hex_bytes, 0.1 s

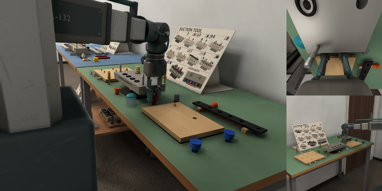R 44 276 815, 0 100 0, 90 0 44, 21. Base. Camera 1109, 1 32 95, 100 -2 0

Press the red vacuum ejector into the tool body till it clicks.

8007FF7E9800800800E29800800800
